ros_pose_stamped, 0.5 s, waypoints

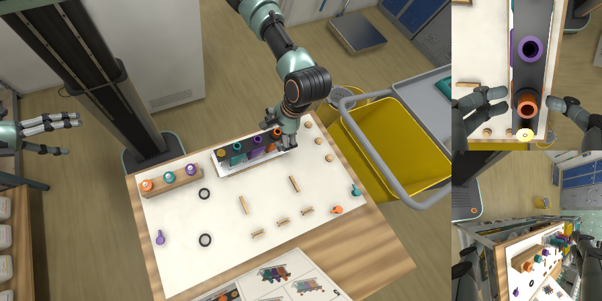R 188 -76 196, -3 76 -65, 1 65 76, 126, tips 0 -75 146, 12 74 147, -12 74 147. L 386 463 128, -3 0 -100, -100 6 3, 48, tips 0 33 130, 12 -32 131, -12 -32 131. Base. Camera 568 173 692, -32 21 -92, 43 90 5
right_pose: {position: {x: 0.1879, y: -0.0757, z: 0.1958}, orientation: {x: 0.003, y: -0.909, z: -0.416, w: 0.017}}
right_gripper: {position: 0.1261}
right_thumb: {thumb_x: 0.0000, thumb_y: -0.0749, thumb_z: 0.1456}
right_index: {index_x: 0.0115, index_y: 0.0737, index_z: 0.1467}
right_middle: {middle_x: -0.0115, middle_y: 0.0737, middle_z: 0.1467}
left_pose: {position: {x: 0.3865, y: 0.4626, z: 0.1275}, orientation: {x: 0.687, y: -0.727, z: -0.011, w: 0.010}}
left_gripper: {position: 0.0482}
left_thumb: {thumb_x: 0.0000, thumb_y: 0.0334, thumb_z: 0.1297}
left_index: {index_x: 0.0115, index_y: -0.0322, index_z: 0.1312}
left_middle: {middle_x: -0.0115, middle_y: -0.0318, middle_z: 0.1308}
base: {forward: 0.0000, left: 0.0000, turn_left: 0.000}

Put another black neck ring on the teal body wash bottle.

right_index: {index_x: 0.0115, index_y: 0.0736, index_z: 0.1468}
right_middle: {middle_x: -0.0115, middle_y: 0.0736, middle_z: 0.1468}
left_pose: {position: {x: 0.3952, y: 0.4485, z: 0.1630}, orientation: {x: 0.687, y: -0.727, z: -0.011, w: 0.009}}
left_gripper: {position: 0.0486}
left_thumb: {thumb_x: 0.0000, thumb_y: 0.0339, thumb_z: 0.1302}
left_index: {index_x: 0.0115, index_y: -0.0318, index_z: 0.1311}
left_middle: {middle_x: -0.0115, middle_y: -0.0319, middle_z: 0.1307}
base: {forward: -0.0002, left: 0.0002, turn_left: 0.000}
